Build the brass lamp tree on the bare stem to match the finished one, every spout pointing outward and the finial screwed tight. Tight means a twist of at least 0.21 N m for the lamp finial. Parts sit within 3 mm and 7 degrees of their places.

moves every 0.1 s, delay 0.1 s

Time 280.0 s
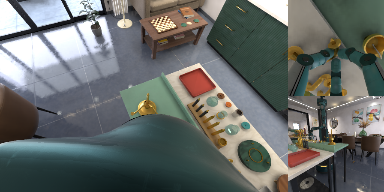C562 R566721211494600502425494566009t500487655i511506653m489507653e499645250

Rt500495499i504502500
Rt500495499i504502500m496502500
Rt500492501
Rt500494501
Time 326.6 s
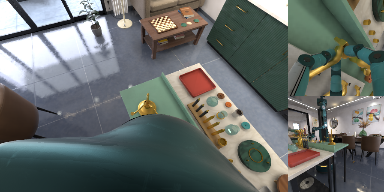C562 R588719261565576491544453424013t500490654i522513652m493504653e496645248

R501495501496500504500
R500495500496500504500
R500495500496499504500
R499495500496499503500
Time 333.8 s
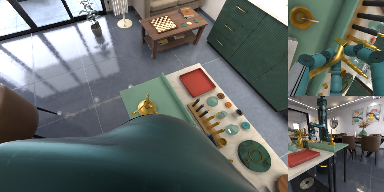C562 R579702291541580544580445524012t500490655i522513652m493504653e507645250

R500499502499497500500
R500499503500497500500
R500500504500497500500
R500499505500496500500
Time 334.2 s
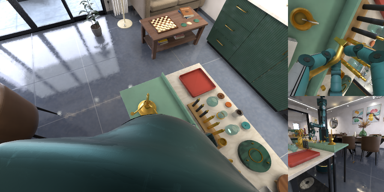C562 R579702292539580545579446528012t500490655i522513652m493504653e508645250

R499499506500495500500
R498500506500494500500
R498501507500494500500
R499500508500493500500
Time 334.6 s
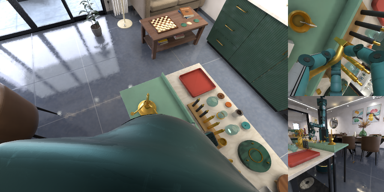C562 R579702295536580548577445533012t500490655i522513652m493504653e509645251

R499499509500493499500
R499499509500493500500
R498500509500492500500
R499499509500492500500
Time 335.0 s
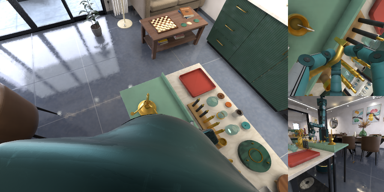C562 R578702298532580551573445540012t500490655i522513652m493504653e511644252

R499499509500492500500
R499499509499492500500
R498500509499492500500
R498499509500492499500
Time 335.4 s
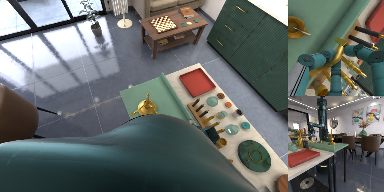C562 R577702302525580555568445549012t500490655i522513652m493504653e514644253

R499499509500493500500
R498500509500493500500
R498500509500492500500
R498500509500492500500
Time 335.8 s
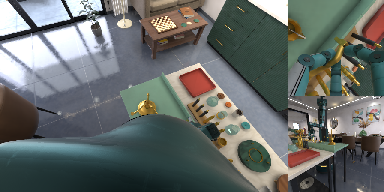C562 R576702306520580557562445556012t500490655i522513652m493504653e517644255

R499499510500492500500
R498499509500492500500
R498499509500492499500
R497498509500493499500
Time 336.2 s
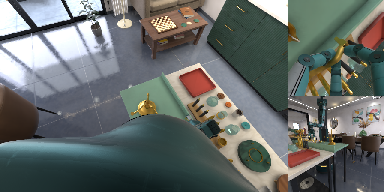C562 R575702310513580559555445562012t500490655i522513652m493504653e519643257

R497499509500493500500
R497499508500492500500
R497499508500492500500
R497499508500492500500
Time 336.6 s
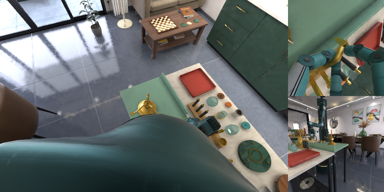C562 R574702314506579560547444569012t500490655i522513652m493504653e522642259

R496499508499492500500
R496499509499492500500
R496500509500493500500
R496500508500493500500
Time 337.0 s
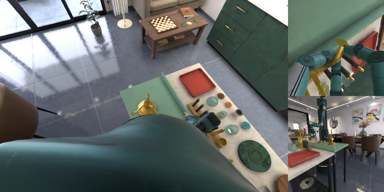C562 R572701317500580560540445573012t500490655i522513652m493504653e524641261

R495499508500492499500
R495498509500492499500
R494498509500492500500
R494499508500492500500
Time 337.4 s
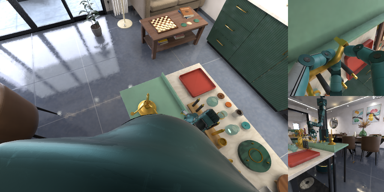C562 R570701321494580560531445577012t500490655i522513652m493504653e525641263

R494499507500492500500
R494499508500493500500
R495499508500493500500
R495499507500493500500
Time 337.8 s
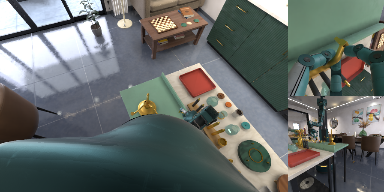C562 R568701324487580559523445580012t500490655i522513652m493504653e526640265

R495499507500493499500
R495499507500494499500
R495499506500495500500
R496499504500496500500
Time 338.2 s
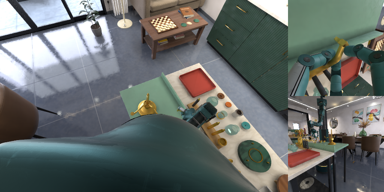C562 R565701327482580558515444582012t500490655i522513652m493504653e527639268

R496499504500496500500
R497499503500497500500
R498498503499497500500
R498499502499497500500
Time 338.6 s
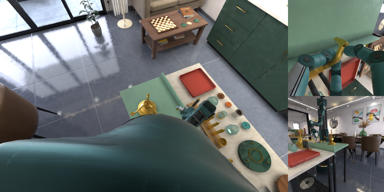C562 R564701329478580557510444582012t500490655i522512652m493504653e528639269

R499499503
hold
hold
R500500500500499499500
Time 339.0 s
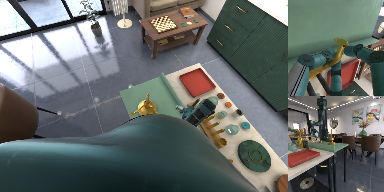C562 R563701330477580555508445583012t500490655i522512652m493504653e528638270

hold
R499499499500500500500
R499499499
hold
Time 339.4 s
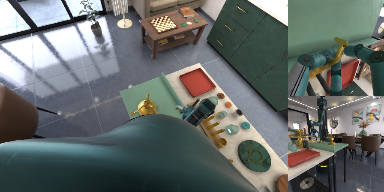C562 R563701330477580555507445583012t500490655i522512652m493504653e528638270

R499500501500499500500
R498499502500498500500
R498499503500497500500
R498499503500497499500
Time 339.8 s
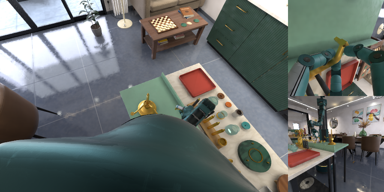C562 R563701331475580555506445583012t500490655i522512652m493504653e528638270

R497499503500497499500
R496499503500497500500
R496499504500496500500
R496499505500495500500
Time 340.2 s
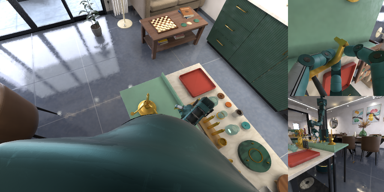C562 R561700332473580554502445583012t500490655i522512652m493504653e528638271

R495499506500494500500
R495499506500494500500
R495498507500493499500
R495498507499493499500
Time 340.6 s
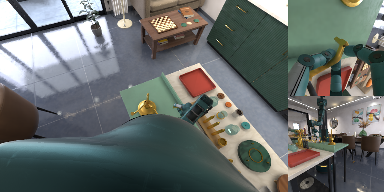C562 R559700334469580552495445583012t500490655i522512652m493504653e529637273

R494498507499492500500
R493498507500492500500
R493498508500492500500
R492499508500492499500
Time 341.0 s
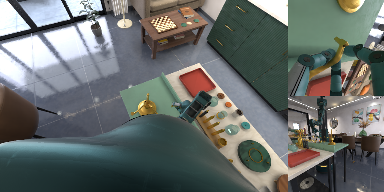C562 R556700337463580547486445582012t500490655i522512652m493504653e530635277

R492498507500492499500
R492498506500493500500
R492498506500493500500
R492498506500492499500
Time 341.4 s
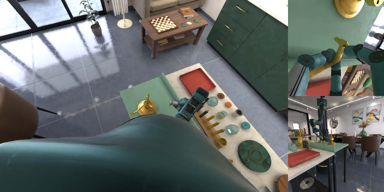C562 R553699340459580543477445580012t500490655i522512652m493504653e530634280

R492498506500492499500
R492497507500492500500
R493497507499492500500
R492497507499492499500
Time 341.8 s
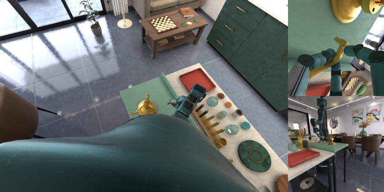C562 R549698343454581537466446577012t500490655i522512652m493504653e530632284

R491498506500493499500
R491497506500493499500
R491497507500492500500
R491497507500492500500
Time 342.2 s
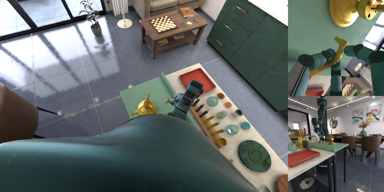C562 R546698345452581532459446574012t500490655i522512652m493504653e529632286

R490498506500492499500
R490497506500492499500
R490497507500492499500
R490498507500492500500
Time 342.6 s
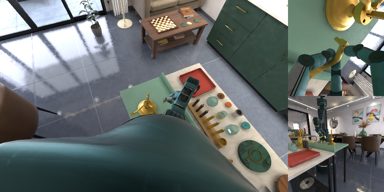C562 R541697348448582525449447568012t500490655i522512652m493504653e528630290

R490499506500493500500
R490498506500493499500
R489498507500492499500
R488499507500492499500
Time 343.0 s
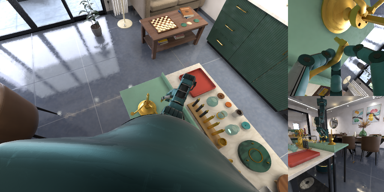C562 R538696350447582520443447563012t500490655i522512652m493504653e527629292

R488499507500492499500
R488498508500492499500
R488498509500492499500
R488498508500493499500
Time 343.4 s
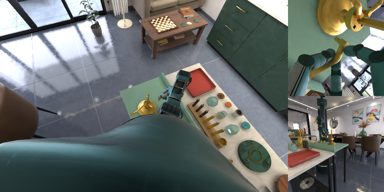C562 R532696353445583514435448556012t500490655i522512652m493504653e526627296

R488498507500493499500
R488498507500493499500
R487499506500493499500
R487499504500493499500
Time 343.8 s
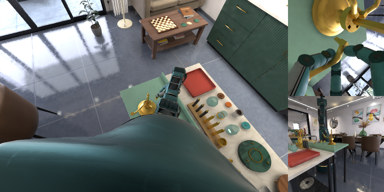C562 R527696356445583508429449549012t500490655i522512652m493504653e523624300

R488499502500494499500
R488499501500495499500
R489500499500495500500
R490501497500496500500
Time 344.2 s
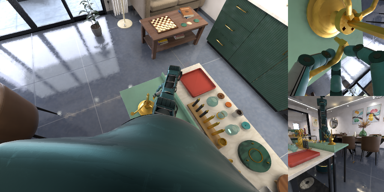C562 R522696357446584503425450543012t500490655i522512652m493504653e521624301

R492501497500497500500
R493501497500498500500
R494501497500498500500
R495502497500498500500
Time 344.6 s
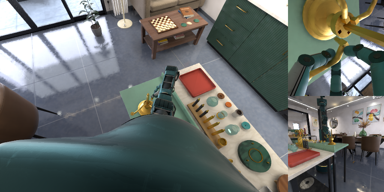C562 R519696356445584500423450540012t500490655i522512652m493504653e519625301

hold
hold
R500499500
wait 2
R499500499
R498500499
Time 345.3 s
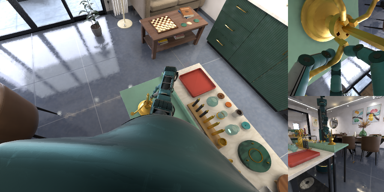C562 R518697355445584500423450539012t500490655i522512652m493504653e518626300

R497501498
R497501498
R496501497499500500500
R496501498
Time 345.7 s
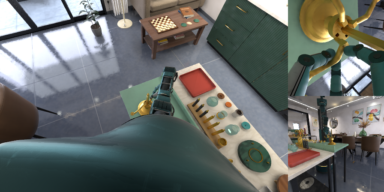C562 R517697354445584500423450539012t500490655i522512652m493504653e517627299

R497502498
R497502498
hold
R498500499
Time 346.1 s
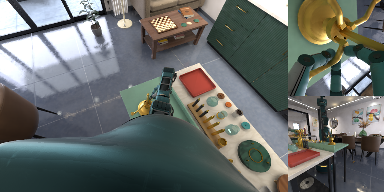C562 R515698354445584499423450539012t500490655i522512652m493504653e517627299

hold
hold
hold
hold
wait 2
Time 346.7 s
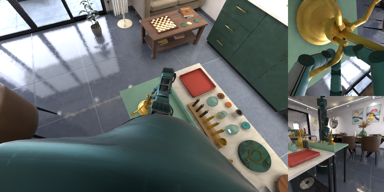C562 R515698353445584499423450539012t500490655i522512652m493504653e516627298

R501500501500499500500
hold
R500500501
hold
R499501499501500501500
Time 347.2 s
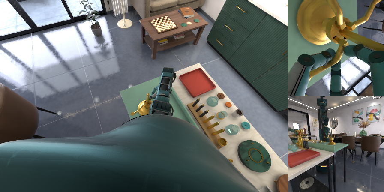C562 R515698354445584498422450538012t500490655i522512652m493504653e516627299

R500501499
R500501499500500500500
R500501500
R500502501
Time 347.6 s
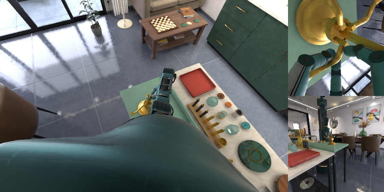C562 R515699354444583499423449538012t500490655i522512652m493504653e517627299

hold
R500501500
R500501500t500502498i501500501m500500499
R501501500t500501498m501500499
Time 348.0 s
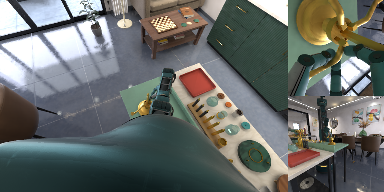C562 R515699354445583498423449538012t500490655i522512652m492504653e517627299

R501501500t500500498
Rt500503497i501501501m503498498
Rt500507496m504498498
R500500499t500510495m505497498
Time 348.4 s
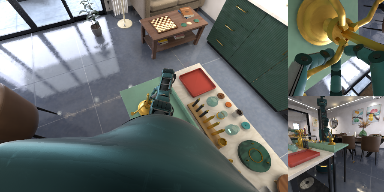C562 R515700354445583499423449538015t500488653i522513653m492505653e517626300

hold
hold
hold
R501501501
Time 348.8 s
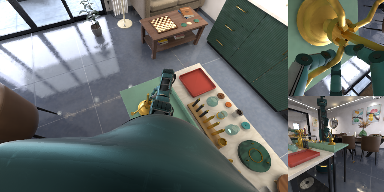C562 R515700353445583499423449538013t500490652i523513653m492504653e517627299

R500502501
R500502501
R501502500
R501503500t500501500i499499499m500500499
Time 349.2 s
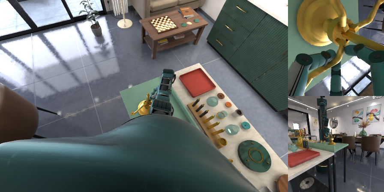C562 R515701354444583498423449538013t500491652i523513653m493504653e517626300

R500503500t500503500m501500499
R500502501t500505500
Rm503498498
R500502500t500506498m504498498
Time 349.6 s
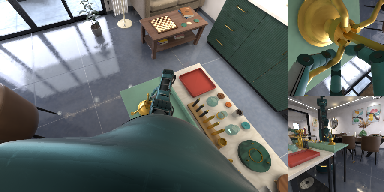C562 R515702354445583498423449538014t500490654i523513652m491505653e517626300

R500503500t500507496m505497497
hold
R500502500
hold
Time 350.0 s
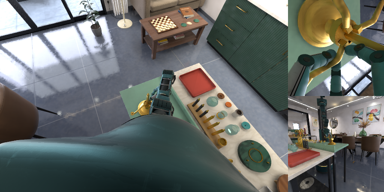C562 R515703354445583498423449538013t500491653i523513652m492505652e517626301

R500502500
R500502500
hold
R500501500
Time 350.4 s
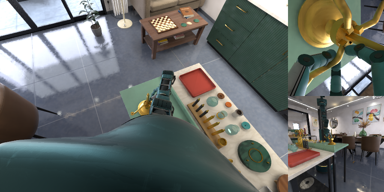C562 R515704354444583498423449538013t500491653i523513652m492505652e517625301

Rt500501499m501499500
Rt500501498m502499500
hold
Rt500503497m504498499
Rt500504497m504497498
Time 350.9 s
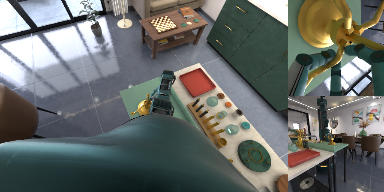C562 R515704354444583499423449538014t500490652i523513652m492505653e517625301

Rt500506498m505497497
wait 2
R500501500t500502500m500500499
hold
R500502500t500503499m499500499
Rt500505498
Rm502499499
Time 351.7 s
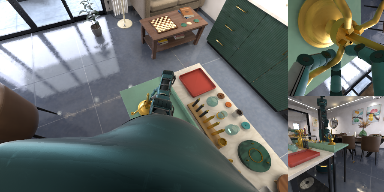C562 R515704354444583498423449538014t500490653i523514652m492505653e517625301

Rt500506497i499499500m503498499
hold
hold
Rt500496500i497498501m497502500
hold
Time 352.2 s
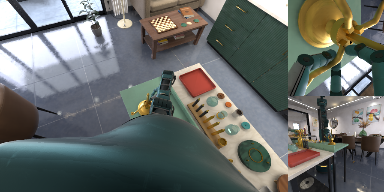C562 R515704354444583498423449538015t500491653i524514652m491505653e517625302

Rm497502500
Rt500496500m497502500
Rt500496499m497502500
R499503500t500496499m497502500
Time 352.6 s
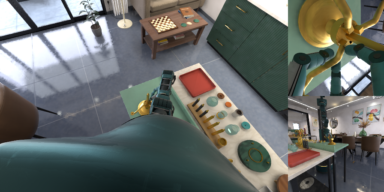C562 R515704354444583499423449538020t500486653i523513653m488507653e517625302

Rt500496499m497502500
Rt500494500m497502499
Rt500493501m497502500
Rt500493501i498499500m496502500
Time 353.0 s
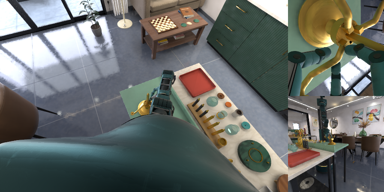C562 R515704354444583498423449538027t500480652i523513653m484509652e517625302

Rm496502501
Rm496503500
Rm497502500
R500502500
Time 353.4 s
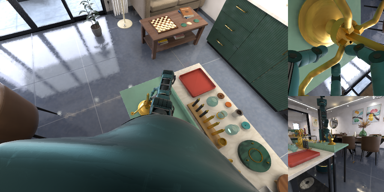C562 R515704354444583498423449538034t500474653i523513653m480512653e517625302

R500500500i499499500
R501496500
R502493500
R504489500
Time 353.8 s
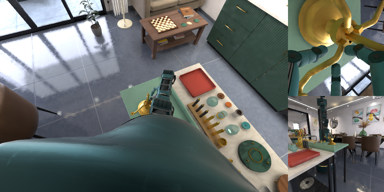C562 R516703354445583499423449538034t500474653i522513653m478512653e517625301

R505488499
R506488499
R506489499
R506490501
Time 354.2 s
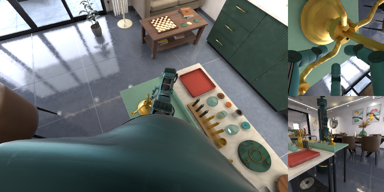C562 R518698354445583499423449538034t500474653i522513653m478512653e518627299

R506491501
R505492501
R504494500
hold
